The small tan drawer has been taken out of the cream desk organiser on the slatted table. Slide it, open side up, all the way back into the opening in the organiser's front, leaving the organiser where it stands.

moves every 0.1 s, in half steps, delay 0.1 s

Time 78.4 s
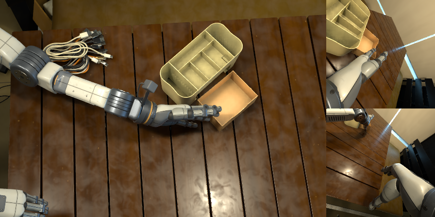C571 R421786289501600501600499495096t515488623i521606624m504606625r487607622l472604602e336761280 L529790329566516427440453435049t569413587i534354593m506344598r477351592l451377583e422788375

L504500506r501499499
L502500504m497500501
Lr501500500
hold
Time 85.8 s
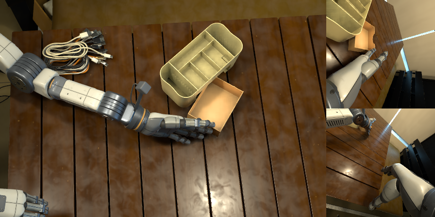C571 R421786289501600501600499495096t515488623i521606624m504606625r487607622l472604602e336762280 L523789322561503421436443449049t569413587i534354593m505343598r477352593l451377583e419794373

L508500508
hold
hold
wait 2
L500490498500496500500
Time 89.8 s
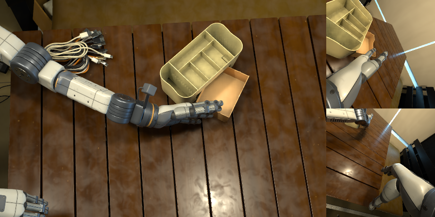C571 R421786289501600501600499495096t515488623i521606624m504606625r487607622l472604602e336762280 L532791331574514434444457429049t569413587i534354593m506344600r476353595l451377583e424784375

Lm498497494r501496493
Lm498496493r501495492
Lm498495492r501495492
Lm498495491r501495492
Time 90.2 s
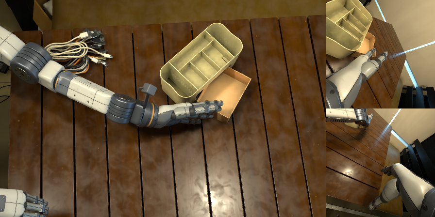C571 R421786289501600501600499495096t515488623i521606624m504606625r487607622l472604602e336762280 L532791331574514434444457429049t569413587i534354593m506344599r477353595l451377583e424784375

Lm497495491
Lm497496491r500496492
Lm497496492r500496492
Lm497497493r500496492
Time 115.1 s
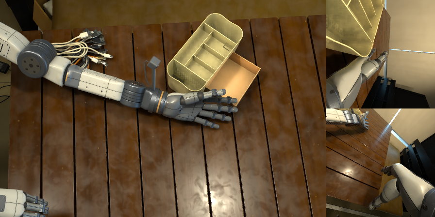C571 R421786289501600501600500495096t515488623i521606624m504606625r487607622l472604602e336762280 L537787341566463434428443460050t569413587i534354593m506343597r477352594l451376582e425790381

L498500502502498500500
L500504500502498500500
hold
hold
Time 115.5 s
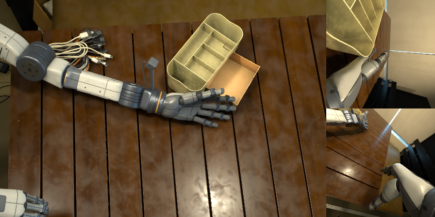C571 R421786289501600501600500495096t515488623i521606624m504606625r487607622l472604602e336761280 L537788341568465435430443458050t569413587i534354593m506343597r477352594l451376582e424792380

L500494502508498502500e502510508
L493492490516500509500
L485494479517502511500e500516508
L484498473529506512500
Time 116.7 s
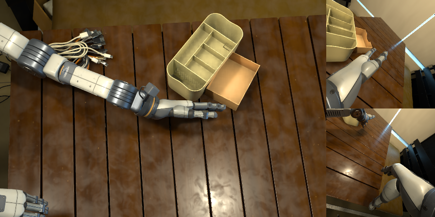C571 R421786289501600501600500495096t515488623i521606624m504606625r487607622l472604602e336761280 L526795330553539424427474436050t569413587i534354593m506343597r477352594l451376582e425791381

L470528496558524501500
L470530500558524499500
L470526502556522497500
L472528506558522497500
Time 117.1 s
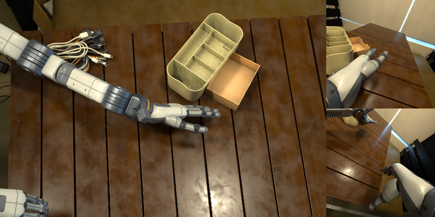C571 R421786289501600501600500495096t515488623i521606624m504606625r487607622l472604602e336761280 L519802329540569440417500444050t569413587i534354593m506343597r477352594l451376582e425791381

L475528511558522495500
L479528515558522495500
L481526517558520495500
L483522519558518495500
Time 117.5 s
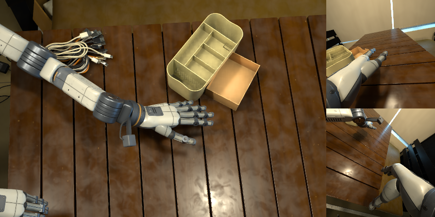C571 R421786289501600501600500495096t515488623i521606624m504606625r487607622l472604602e336761280 L513809332535589470410523463050t569413587i534354593m506343597r477352594l451376582e424794381

L485520523560518495500
L488516527560516495500
L488510531560516497500
L490504533560516501500
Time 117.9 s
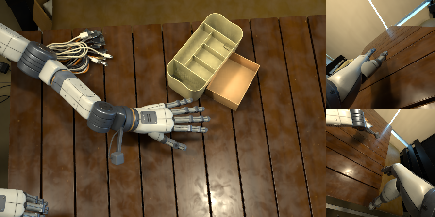C571 R421786289501600501600500495096t515488623i521606624m504606625r487607622l472604602e336761280 L510815338536593507407536490050t569413587i534354593m506343597r477352594l451376582e424795382

L494500534560514503500
L498494536560514503500
L500488540560514505500
L502482540558514509500
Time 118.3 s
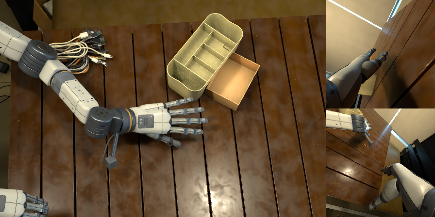C571 R421786289501600501600500495096t515488623i521606624m504606625r487607622l472604602e336761280 L508815348537582544407533517050t569413587i534354593m506343597r477352594l451376582e425795383

L504476540557514511500
L508472539557516513500
L512468539557516517500
L518466539557516519500
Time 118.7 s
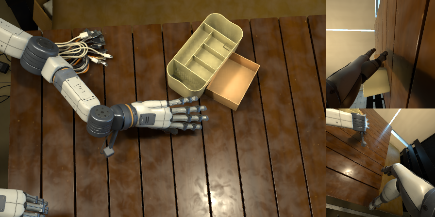C571 R421786289501600501600499495096t515488623i521606624m504606625r487607622l472604602e336761280 L509809358537560571408512538050t569413587i534354593m506343597r477352594l451376582e426792384

L522466537557518519500
L528466540557520519500
L536466542555520521500
L530476532539516516500
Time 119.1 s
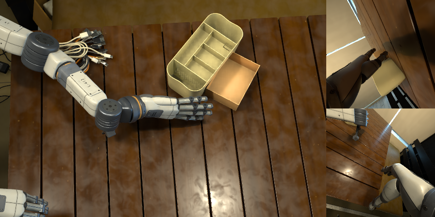C571 R421786289501600501600499495096t515488623i521606624m504606625r487607622l472604602e336761280 L513800368541531586415479548050t569413587i534354593m506343597r477352594l451376582e428785384

L513490513518508507500
hold
hold
hold
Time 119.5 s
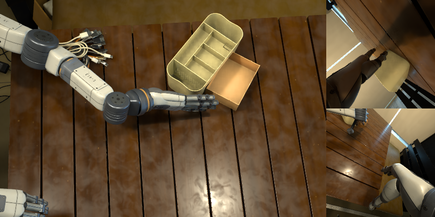C571 R421786289501600501600500495096t515488623i521606624m504606625r487607622l472604602e336761280 L517797372545519587420464549050t569413587i534354593m506343597r477352594l451376582e428782384

Lt499497498i499501501
Lt498494495i496501502m500501501r501500500
Lt492488491i494502503m499503503r503501502l503500501
Lt491489491i494502503m499503504r504502503l506499501
Lt491490493m499502503r504503503l507499501
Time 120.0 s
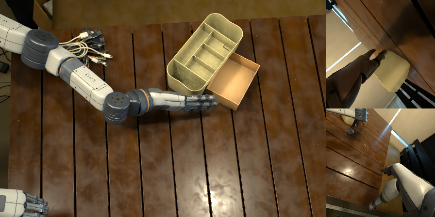C571 R421786289501600501600500495096t515488623i521606624m504606625r487607622l472604602e336761280 L517797372545519587420465549042t566406582i531355595m505344599r478352594l452376582e428782384

Lt493494496l506499500
Lm499500500
Lm500499498l501500500
L504504502
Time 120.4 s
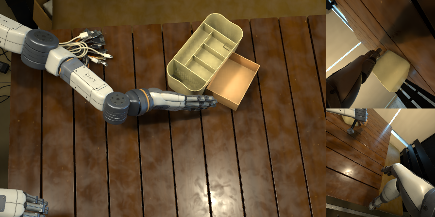C571 R421786289501600501600500495096t515488623i521606624m504606625r487607622l472604602e336761280 L517797372545519587420465549030t557396574i527356596m504346602r482356597l460375583e428782384

L516516509494504498500l500501501
L523528513488506497500m500499498l501502502
L523534515488502497500m500499498
L519530511492496498500m500498497l500501501
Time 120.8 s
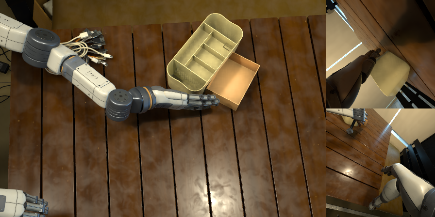C571 R421786289501600501600499495096t515488623i521606624m504606625r487607622l472604602e336761280 L520800374547522586421468552029t556396574i527356597m504348604r482355597l460376584e429784386

L512520509494494498500
L506510504496496498500m500497496
hold
L500500500
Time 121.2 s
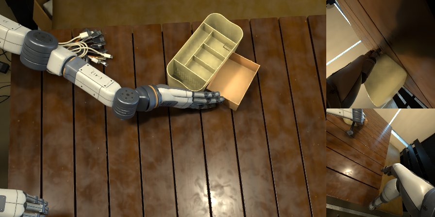C571 R421786289501600501600500495096t515488623i521606624m504606625r487607622l472604602e336761280 L523805376545525586419472550028t556396574i527356597m504349605r482355597l460377585e428781382

hold
L500502502
hold
hold
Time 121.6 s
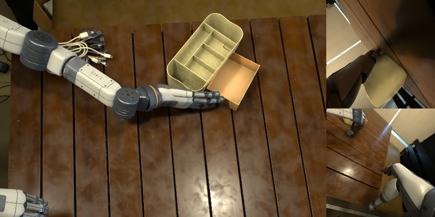C571 R421786289501600501600500495096t515488623i521606624m504606625r487607622l472604602e336761280 L523805376545525586419472551028t556396574i527356597m504349606r482355597l460377585e428781383

L500500506
L499500510
L500496508500496498500
L496492504502494498500
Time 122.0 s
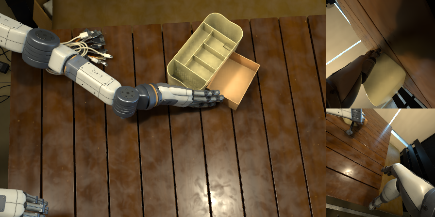C571 R421786289501600501600500495096t515488623i521606624m504606625r487607622l472604602e336761280 L523805377545525586418472550029t556396574i527356597m504349605r482355597l460377585e429783385

L488492499502492498500
L482494501502490498500
L476494501504488500500
L476496499504486500500
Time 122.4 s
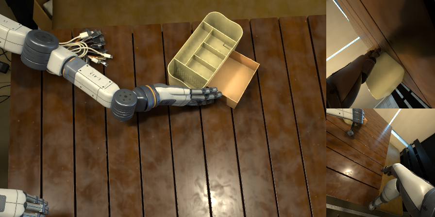C571 R421786289501600501600500495096t515488623i521606624m504606625r487607622l472604602e336761280 L520803378539523589415472545028t556396574i527356597m505349605r482355597l460377585e428783384

L484498497
L494498500
hold
hold
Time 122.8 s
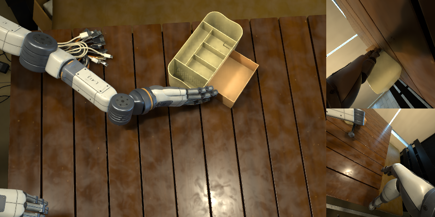C571 R421786289501600501600500495096t515488623i521606624m504606625r487607622l472604602e336761280 L517803377535522591413472540028t556396574i527356597m505349605r482355597l460377585e427782382

L504504496498504496500
L508506492494510494500
L521510489489516489500
L537512488485522487500
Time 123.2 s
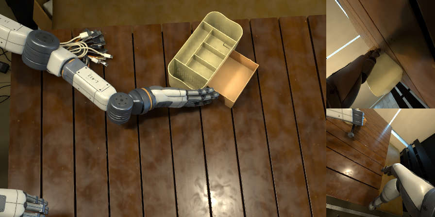C571 R421786289501600501600499495096t515488623i521606624m504606625r487607622l472604602e336761280 L518804376540523589414476545028t556396574i527356597m505349606r482355597l460377585e428785385

L551514491483524487500
L556514495483524489500
L548510499486518491500
L536508502490512493500
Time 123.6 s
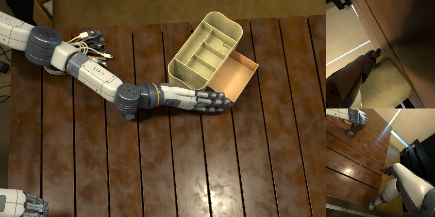C571 R421786289501600501600499495096t515488623i521606624m504606625r487607622l472604602e336761280 L530807375556529577421490561028t556396574i527356597m505349606r482355597l460377585e429786388

L518504499
L506500498
hold
hold
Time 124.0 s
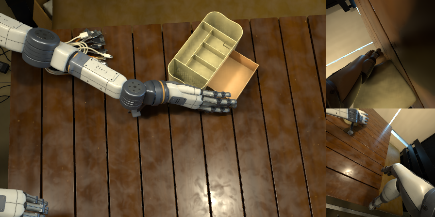C571 R421786289501600501600500495096t515488623i521606624m504606625r487607622l472604602e336761280 L533808375559530575423493564028t556396574i527356597m505349606r482355597l460377585e429782385

L504502502498500500500
L504502504
L498498504504496498500
L490496505508492500500
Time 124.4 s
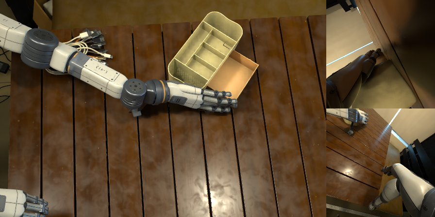C571 R421786289501600501600500495096t515488623i521606624m504606625r487607622l472604602e336761280 L534808375559530575423494564028t556396574i527356597m505349605r482355597l460377585e428781384

L484494503510490501500e498504494
L482496503512490501500e500510502
L488500503e502510502
L494500502e502504500
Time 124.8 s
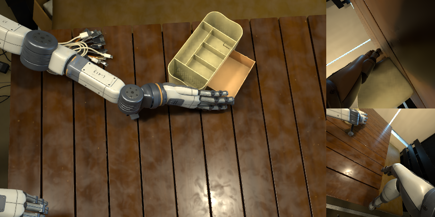C571 R421786289501600501600500495096t515488623i521606624m504606625r487607622l472604602e336761280 L530807376554524580419489558028t556396574i527356597m505349605r482355597l460377585e428782383

Re500504500 L498500500500498500500e500498498
hold
hold
hold
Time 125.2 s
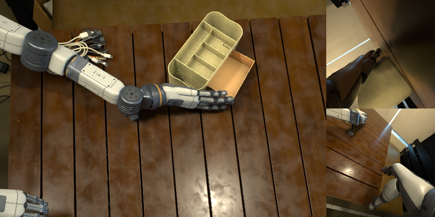C571 R421786289501600501600500495096t515488623i521606624m504606625r487607622l472604602e336762280 L530807376554524581419489557028t556396574i527356597m505349605r482355597l460377585e428782383

L498492496494506502500
L496480494490512501500
L494472498488514501500
L494464496486516501500
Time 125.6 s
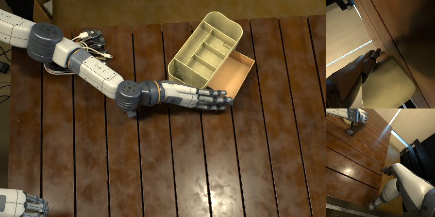C571 R421786289501600501600500495096t515488623i521606624m504606625r487607622l472604602e336762280 L529804375558528576422491562028t556396574i527356597m505349606r482355597l460377585e430786391

L496450494484520501500
L500440500486524501500
L506432508488526501500
L513438521492528502500
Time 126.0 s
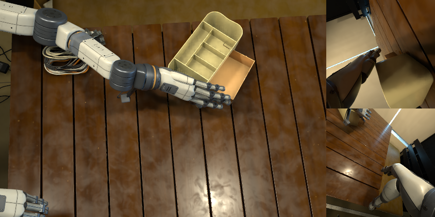C571 R421786289501600501600499495096t515488623i521606624m504606625r487607622l472604602e336762280 L529793374569537562434498575028t556396574i527356597m505349606r482355597l460377585e432787402

L518446533496528500500
L526458544500528496500
L531472550506528492500
L533490558513526491500
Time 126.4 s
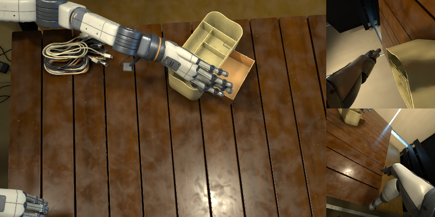C571 R421786289501600501600499495096t515488623i521606624m504606625r487607622l472604602e336762280 L534782381581536546451500587028t556396574i527356597m505349606r482355597l460377585e433784413

L536508562519526487500
L531522552517522487500
L516530529
L504530506
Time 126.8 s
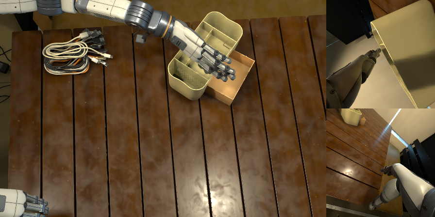C571 R421786289501600501600499495096t515488623i521606624m504606625r487607622l472604602e336762280 L541784393591525534466493594028t556396574i527356597m505349606r482355597l460377585e432783422

L500526496502500500500
L496516492
L491506487
L487500485500502500500
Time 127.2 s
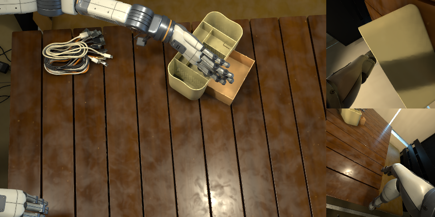C571 R421786289501600501600500495096t515488623i521606624m504606625r487607622l472604602e336762280 L541789392591524534467492594028t556396574i527356597m505349606r482355597l460377585e432785423

L485500483500504500500
L483502479500508500500
L483502477500508500500
L485502481500506502500
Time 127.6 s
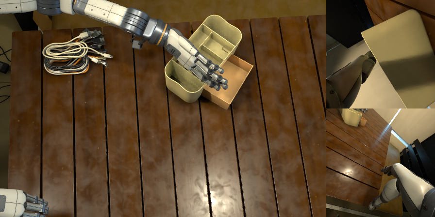C571 R421786289501600501600500495096t515488623i521606624m504606625r487607622l472604602e336762280 L538789388592524530470493595028t556396575i527356597m505349606r482355597l460377585e431786425

L489500487500506502500
L492498492500504500500
hold
hold
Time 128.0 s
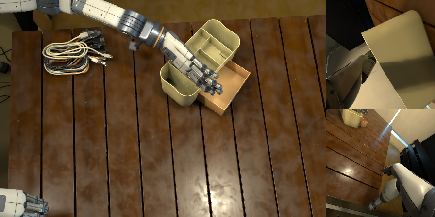C571 R421786289501600501600500495096t515488623i521606624m504606625r487607622l472604602e336762280 L536789385593524527474492596028t556396575i527356597m505349606r482355597l460377585e431787426

hold
L504472504
L506450502498498502500
L493468480492488506500
L479500453485478511500
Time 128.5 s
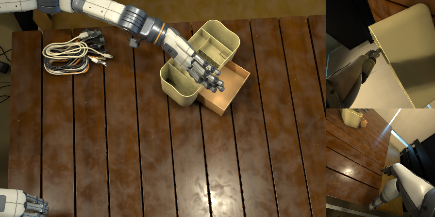C571 R421786289501600501600500495096t515488623i521606624m504606625r487607622l472604602e336762280 L536783386593525528473493596028t556396575i527356597m505349606r482355597l460377585e432785424

L473518440483470513500
L473522442485468513500
L475526448487468509500
L479534455490470507500
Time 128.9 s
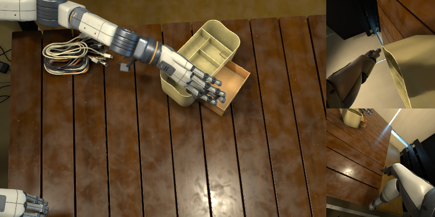C571 R421786289501600501600500495096t515488623i521606624m504606625r487607622l472604602e336762280 L531786375583537542455500589028t556396574i527356597m505349606r482355597l460377585e433786414

L484542465494472506500
L490548471498474504500
L495550482502478502500
L498550492506482502500
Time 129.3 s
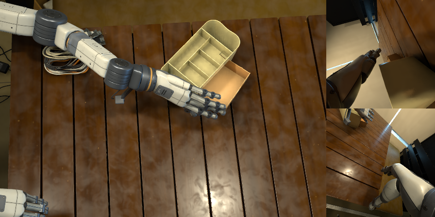C571 R421786289501600501600500495096t515488623i521606624m504606625r487607622l472604602e336762280 L527795367570543557436502577028t556396574i527356597m505349606r482355597l460377585e432788401

L504548502508484502500
L510546507510484501500
L512540507512486499500
L512532507512490499500
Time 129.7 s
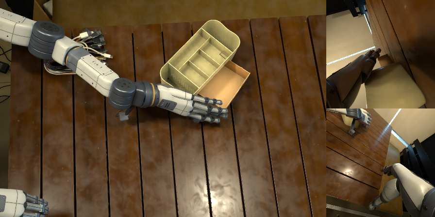C571 R421786289501600501600500495096t515488623i521606624m504606625r487607622l472604602e336762280 L527805367561540568427497568028t556396574i527356597m505349606r482355597l460377585e430788392

L506518504508494500500
L502506502
hold
hold
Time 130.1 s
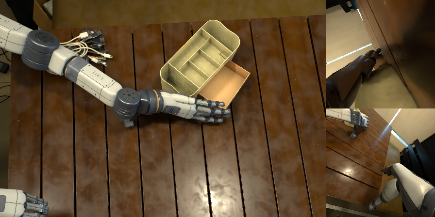C571 R421786289501600501600500495096t515488623i521606624m504606625r487607622l472604602e336762280 L529810368557536574423493563028t556396574i527356597m505349606r482355597l460377585e428784384

L498500504504498498500
L494500506508494496500
L486500503506490496500
L480500501502486498500
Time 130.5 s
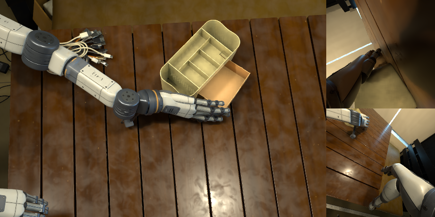C571 R421786289501600501600500495096t515488623i521606624m504606625r487607622l472604602e336762280 L528809369556533576422493562028t556396574i527356597m504349605r482355597l460377585e428785384

L476502501500484500500
L474500502500484500500m500497496
L482500503500490500500
hold
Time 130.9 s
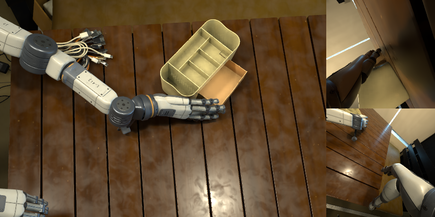C571 R421786289501600501600500495096t515488623i521606624m504606625r487607622l472604602e336762280 L523809369548532582415493553029t556396574i527356597m505349605r482355597l460377585e427786382

hold
Lm500497495
Lm500497495
L498500502502500500500m500497495
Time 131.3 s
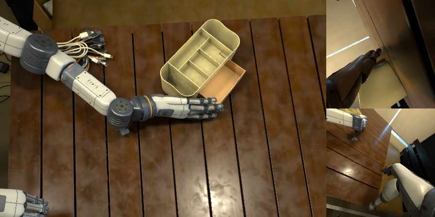C571 R421786289501600501600500495096t515488623i521606624m504606625r487607622l472604602e336762280 L522809369547532582415493551029t556396574i527356597m505349605r482355597l460377585e427786382

L493496510506502502500m500499498
L485492517512504507500m500499499
L479486517520498509500m500498497
L475484509523492509500m500497496
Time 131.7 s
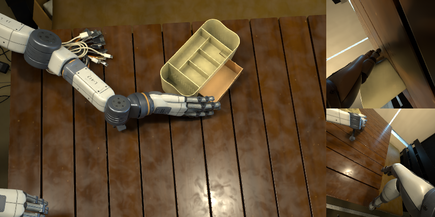C571 R421786289501600501600500495096t515488623i521606624m504606625r487607622l472604602e336762280 L520808372547528584416487552029t556396574i527356597m505349605r482355597l460377585e428789388

L474482500523486511500
L476484501523484511500m500496495
L480486499520486509500m500496495
L484490499514490507500
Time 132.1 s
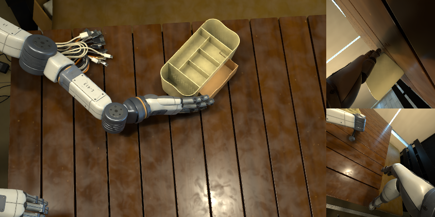C571 R421786289501600501600500495096t515488623i521606624m504606625r487607622l472604602e336762280 L514804372537516592413471540029t556396574i527356597m505348604r482355597l460377585e427786382

hold
hold
L500500502
hold
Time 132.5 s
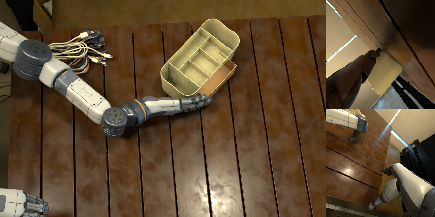C571 R421786289501600501600500495096t515488623i521606624m504606625r487607622l472604602e336762280 L512803372534513593412468536030t556396574i527356597m505347603r482355597l460377585e425781376

hold
hold
L482496467490504499500
L464490436480508497500
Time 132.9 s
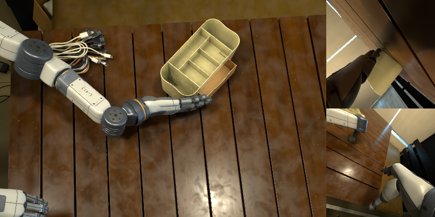C571 R421786289501600501600500495096t515488623i521606624m504606625r487607622l472604602e336762280 L512803372534514593412468536030t556396574i527356597m505347603r482355597l460377585e425782377

L460482426476510497500
L466478432474508496500
L479482455482506497500
L491492483
